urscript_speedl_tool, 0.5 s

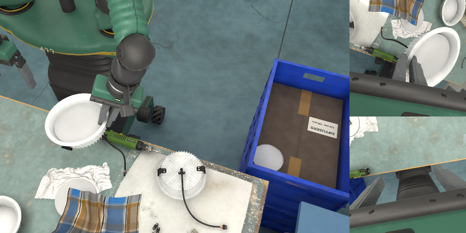R -476 725 614, 0 100 0, -96 0 29, 110. L -180 693 450, -39 92 -1, -92 -39 4, 9. Base. Camera 1756, 0 83 55, 100 0 0

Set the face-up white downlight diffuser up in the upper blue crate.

speedl(in_tool([0.000, 0.000, 0.000, 0.00, 0.00, 0.00]), a=5) # right
rq_move(0) # right
speedl(in_tool([0.035, -0.020, -0.071, 0.00, 0.00, 0.00]), a=5) # left
rq_move(255) # left
set_base([0.000, 0.000, 0.000])
